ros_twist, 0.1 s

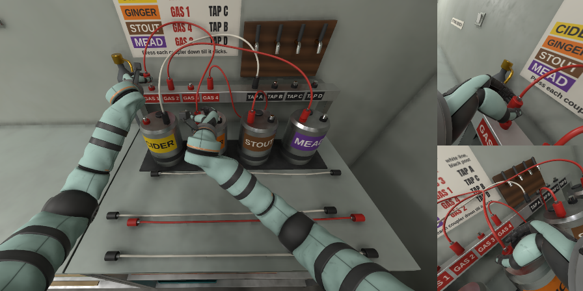R 665 53 237, 77 60 -21, 62 -79 -1, 35, tips 15 17 105, 18 60 105, 4 70 105. L 805 248 299, 89 -38 -23, -41 -91 -6, 17, tips 12 -23 104, 18 -53 106, 3 -52 106. Base. Head 0 32. Camera 215 -18 535, 71 1 -71, 0 -100 -1

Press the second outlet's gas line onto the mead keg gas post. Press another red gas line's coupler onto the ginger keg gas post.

right_twist: {linear: {x: -0.009, y: -0.004, z: 0.007}, angular: {x: 0.00, y: 0.00, z: 0.00}}
right_gripper: {position: 0.037}
right_thumb: {thumb_x: 0.000, thumb_y: 0.000, thumb_z: 0.000}
right_index: {index_x: 0.000, index_y: 0.000, index_z: 0.000}
right_middle: {middle_x: 0.000, middle_y: -0.011, middle_z: 0.000}
left_twist: {linear: {x: 0.000, y: 0.000, z: 0.000}, angular: {x: 0.00, y: 0.00, z: 0.00}}
left_gripper: {position: 0.003}
left_thumb: {thumb_x: 0.000, thumb_y: 0.000, thumb_z: 0.000}
left_index: {index_x: 0.000, index_y: 0.000, index_z: 0.000}
left_middle: {middle_x: 0.000, middle_y: 0.000, middle_z: 0.000}
cmd_vel: {linear: {x: 0.000, y: 0.000}, angular: {z: 0.00}}
head: {pan: 0.00, tilt: 0.00}
